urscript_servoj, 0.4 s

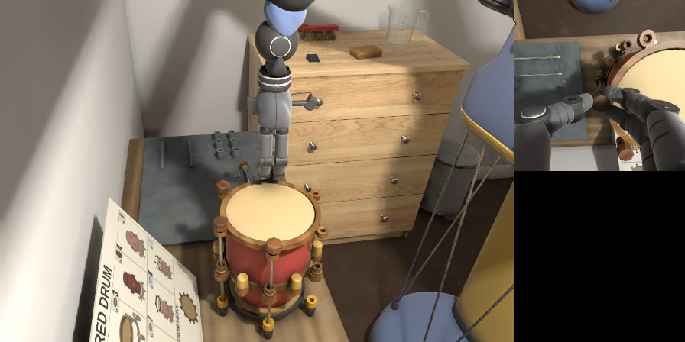R joints 109 24 -109 111 -73 12 94, 695 -34 275, 0 1 -100, 15 99 1, 16, tips 0 -20 176, 15 16 176, -15 20 178. Torso joints 738. Base. Camera 889 672 782, -19 -79 -58, -98 21 3
servoj([1.9035, 0.4251, -1.9058, 1.9298, -1.2756, 0.2083, 1.6335])
rq_move(229)
set_thumb([0.000, -0.020, 0.176])
set_index([0.015, 0.016, 0.176])
set_middle([-0.015, 0.020, 0.178])
set_torso([0.738])
set_base([0.000, 0.000, 0.0000])

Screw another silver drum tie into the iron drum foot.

servoj([1.8616, 0.4312, -1.8481, 1.9263, -1.3315, 0.1830, 2.3962])
rq_move(254)
set_thumb([0.000, -0.012, 0.173])
set_index([0.015, 0.011, 0.175])
set_middle([-0.015, 0.011, 0.175])
set_base([0.000, 0.000, -0.0001])
